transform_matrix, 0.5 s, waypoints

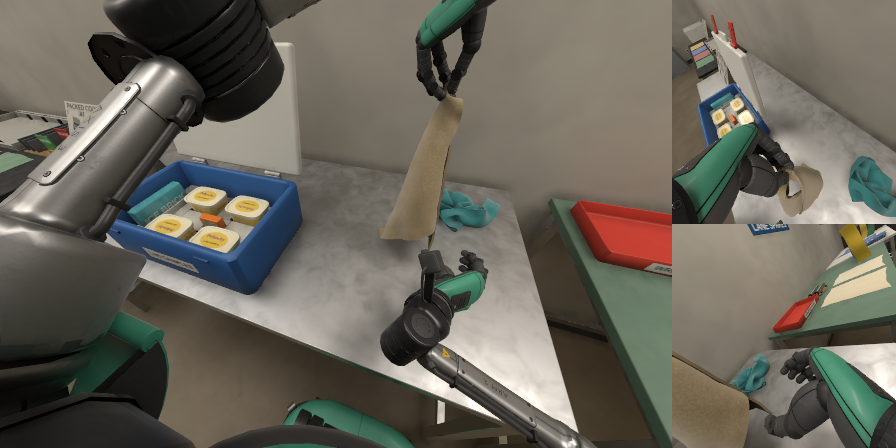R 450 -74 962, 91 21 -37, 22 -97 0, 61, tips 15 8 124, 21 84 126, 4 85 125, -12 85 122, -28 92 108. L 572 4 1235, 25 -25 -94, -26 -95 18, 0, tips 6 -39 123, 20 -49 125, 2 -55 127, -13 -49 122, -27 -49 110. Base. Head 20 40. Camera 119 29 1333, 66 26 -70, 34 -94 -3
right matrix: 0.362 0.223 0.905 0.450 0.084 -0.975 0.207 -0.074 0.928 0.002 -0.371 0.962; gripper: 0.061; thumb: 0.015 0.008 0.124; index: 0.021 0.084 0.126; middle: 0.004 0.085 0.125; ring: -0.012 0.085 0.122; little: -0.028 0.092 0.108
left matrix: 0.932 -0.259 0.253 0.572 -0.197 -0.949 -0.246 0.004 0.304 0.179 -0.936 1.235; gripper: 0.000; thumb: 0.006 -0.039 0.123; index: 0.020 -0.049 0.125; middle: 0.002 -0.055 0.127; ring: -0.013 -0.049 0.122; little: -0.027 -0.049 0.110
base: 0.000 0.000 0.000
head: 0.351 0.697

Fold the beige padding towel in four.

right matrix: 0.287 0.209 0.935 0.475 0.064 -0.978 0.199 -0.053 0.956 0.003 -0.294 0.935; gripper: 0.044; thumb: 0.015 0.019 0.124; index: 0.021 0.076 0.126; middle: 0.004 0.078 0.125; ring: -0.012 0.077 0.122; little: -0.027 0.081 0.109
left matrix: 0.932 -0.258 0.253 0.572 -0.196 -0.949 -0.246 0.004 0.304 0.180 -0.935 1.235; thumb: 0.018 -0.068 0.111; index: 0.019 -0.033 0.118; middle: 0.004 -0.042 0.121; ring: -0.013 -0.047 0.122
